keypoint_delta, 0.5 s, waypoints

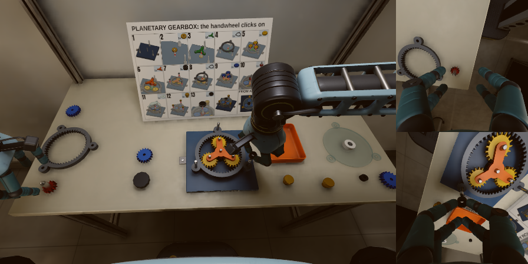R 154 424 236, 17 98 10, -52 0 85, 13, tips 18 -14 130, 19 15 131, -19 6 128, -19 -6 128. L -370 405 159, 0 100 0, 19 0 -98, 57, tips 18 36 131, 19 -37 131, -19 -36 131, -19 36 131. Base. Head -1 56. Camera 539, 0 83 56, 100 0 0

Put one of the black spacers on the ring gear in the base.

R500507500492500510504500490t500502500i500495499m500502501r500498501 L501500500500499504501499495t500500500i500500500m500500500r500500500 B500500500
